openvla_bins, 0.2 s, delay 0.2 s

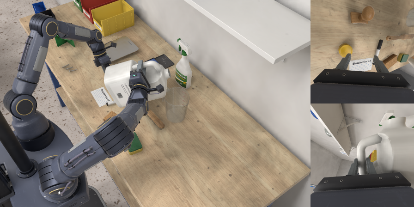R -57 -161 1328, 5 -79 61, 34 59 73, 24. L -243 -144 1654, 31 85 43, 44 27 -86, 70. Camera 1218, -1 -66 -75

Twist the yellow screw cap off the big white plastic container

136 125 126 129 110 145 0 133 124 126 110 124 106 163
